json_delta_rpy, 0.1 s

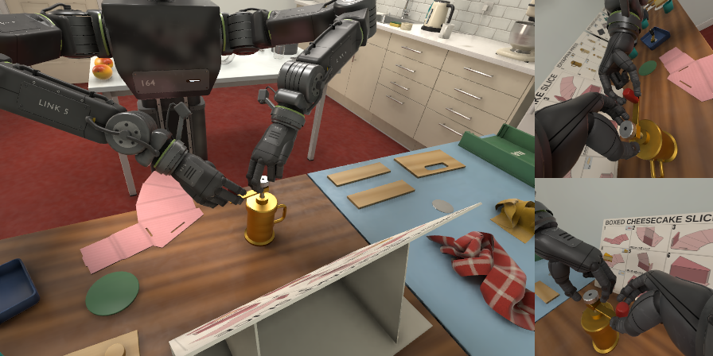R 524 66 957, -23 67 -71, 95 32 0, 24, tips 13 21 105, 20 58 106, 5 57 105, -8 34 56, -18 33 50. L 513 131 958, -1 2 -100, -63 77 3, 36, tips 13 -16 105, 20 -65 105, 5 -64 105, -8 -34 52, -18 -34 47. Base. Camera 957 -46 1316, -74 31 -59, 34 94 7

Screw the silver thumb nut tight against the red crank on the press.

{"right": {"position": {"x": -0.1, "y": -0.3, "z": 0.0}}, "left": {"position": {"x": 0.4, "y": -0.1, "z": 0.1}, "rotation": {"roll": -0.1, "pitch": -0.2, "yaw": 11.5}, "grip": 0.43, "ring": {"ring_x": -1.0, "ring_y": 0.1, "ring_z": 1.6}}}
